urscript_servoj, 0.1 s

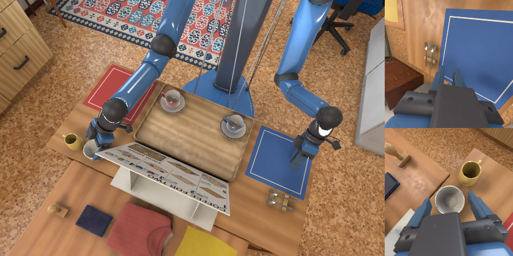R joints 3 46 53 -22 -71 39, 783 -325 72, 44 -37 -82, -64 -77 0, 91. L joints 29 12 115 14 -100 -113, 529 401 88, 50 -1 -87, -87 0 -50, 24. Torso joints 555. Base. Camera 937 87 926, -41 -11 -91, -40 91 7
servoj([0.0452, 0.7994, 0.9284, -0.3770, -1.2427, 0.6874]) # right
rq_move(7) # right
servoj([0.5034, 0.2034, 2.0104, 0.2509, -1.7446, -1.9750]) # left
rq_move(190) # left
set_torso([0.555])
set_base([0.000, 0.000, 0.0000])

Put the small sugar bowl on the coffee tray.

servoj([0.0472, 0.8104, 0.8647, -0.3827, -1.1926, 0.7064]) # right
